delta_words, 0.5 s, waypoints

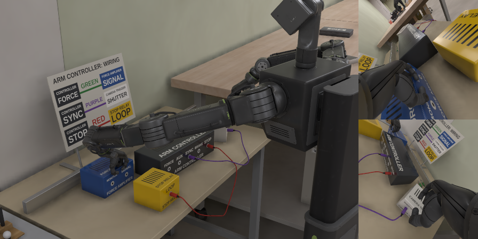R 256 734 1903, -1 100 0, -100 -1 3, 14, tips 14 21 90, 14 58 91, 6 36 62, -8 34 56, -18 33 50. L -232 842 1493, 0 100 0, -56 0 -83, 11, tips 18 -23 90, 16 -55 90, 5 -37 58, -8 -34 52, -18 -33 47. Base. Camera 1736, 0 39 92, 100 1 0

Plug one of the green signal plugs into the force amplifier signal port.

R right 0 tipaway 0 open 1t500500500i500500500m500501499l499500499 L right 40 up 38 near 16 tipaway 0 open 3t496502500i499497501m500500504r500501503l500500503 B500500500
